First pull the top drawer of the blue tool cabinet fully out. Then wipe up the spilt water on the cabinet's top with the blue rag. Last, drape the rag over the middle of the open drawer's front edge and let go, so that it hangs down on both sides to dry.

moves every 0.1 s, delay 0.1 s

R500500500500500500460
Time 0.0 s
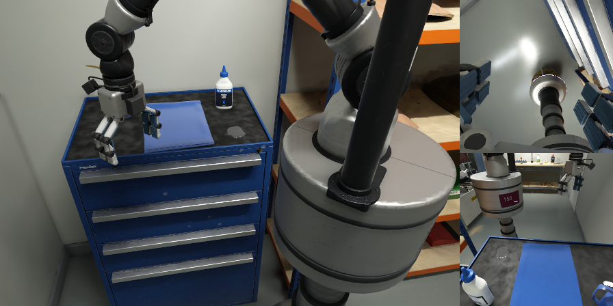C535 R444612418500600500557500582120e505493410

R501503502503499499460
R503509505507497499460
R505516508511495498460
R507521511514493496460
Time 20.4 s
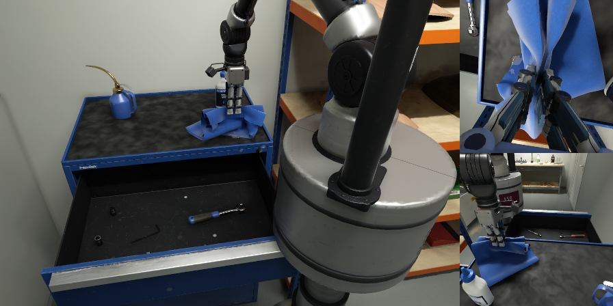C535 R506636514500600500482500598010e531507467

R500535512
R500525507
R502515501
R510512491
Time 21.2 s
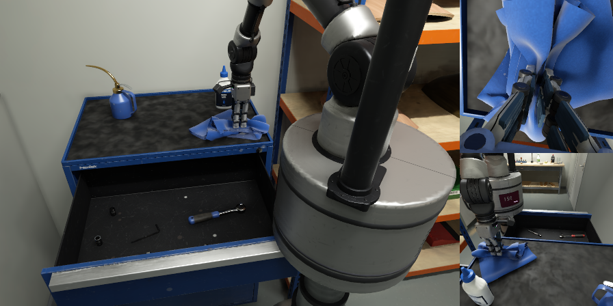C535 R512649513499600502482498598010e531516473

R496505467
R486505478
R479505492
R479505509
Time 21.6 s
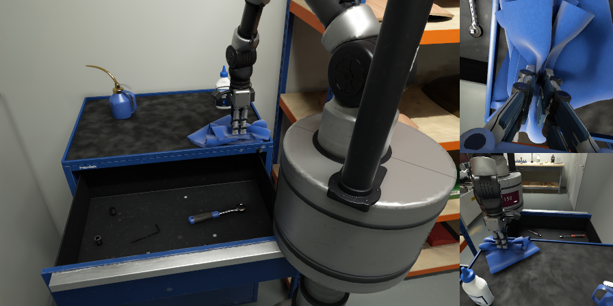C535 R509649503500600502482498598010e528512469

R483505522
R490505530
R496504531
R504504523
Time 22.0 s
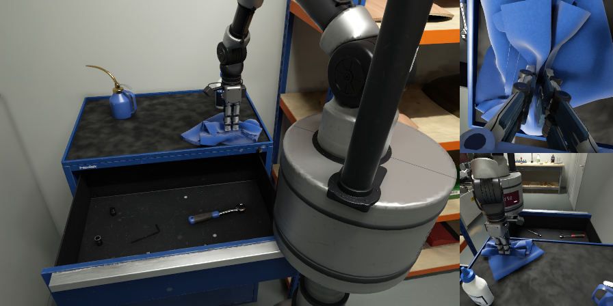C535 R504649512500600500481500598010e526517471

R511504511
R512504493
R510504478
R508504467
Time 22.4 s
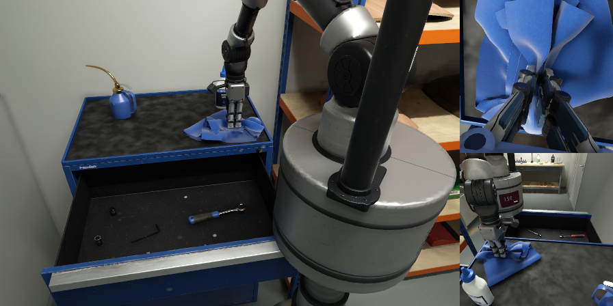C535 R507649514499600501482499598010e529518473

R506500464
R501483468
R496463473
R493449477
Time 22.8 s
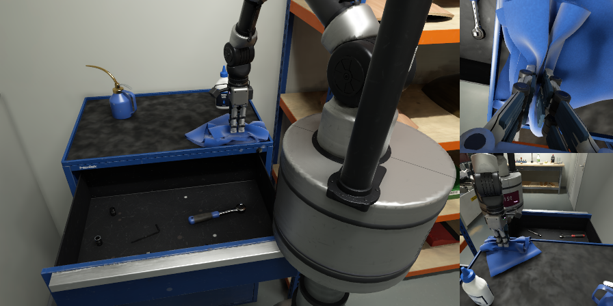C535 R508645502500600501482499598009e528510468

R492447477
R490448475
R488452471
R485461463
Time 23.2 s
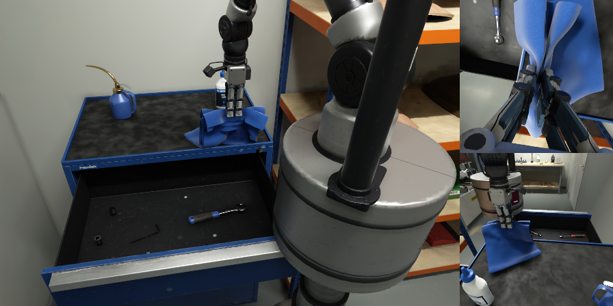C535 R505623492500600501482499598009e531493454

R481470456
R478485451
R477496449
R476505448
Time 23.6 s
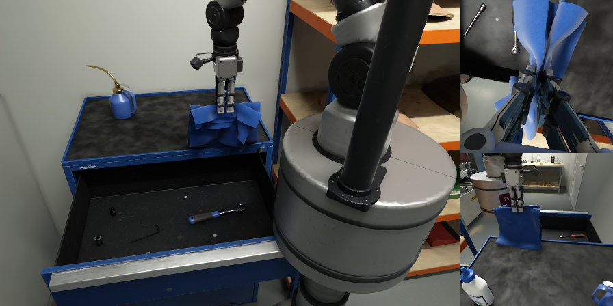C535 R497613473500600501482499598009e532483439

R476508448
R476510448
R475510448
R476510448
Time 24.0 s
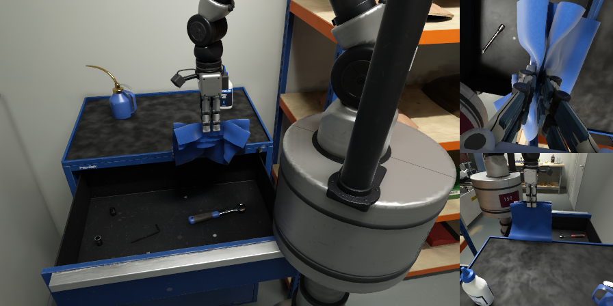C535 R488617452501600501482499598009e525483429

R476509448
R476509448
R475510447
R475510447
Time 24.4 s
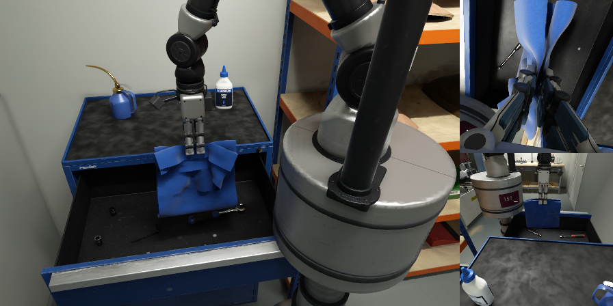C535 R478621430501600501482499598009e517484419

R476509449
R481508459
R486506470
R493503483
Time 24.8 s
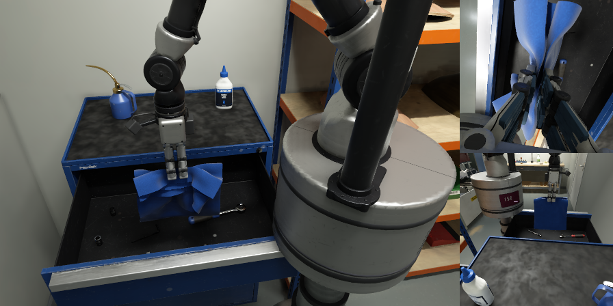C535 R470624412501600501482499598009e510488408

hold
hold
hold
R499500500
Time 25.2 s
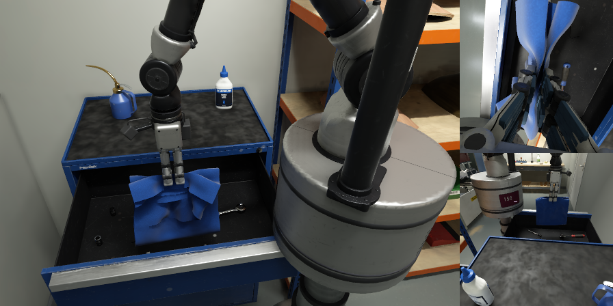C535 R469625409500600501482500598009e508489406

hold
hold
hold
hold
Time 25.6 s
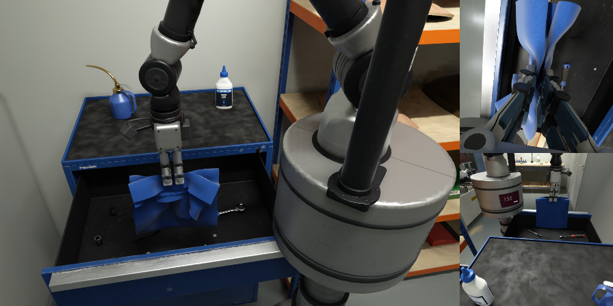C535 R468625409500600501482499598009e508489406

hold
hold
hold
hold
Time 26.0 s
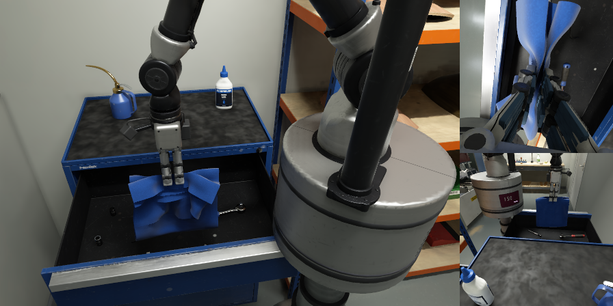C535 R468625409500600501482499598009e508489406

hold
hold
hold
hold
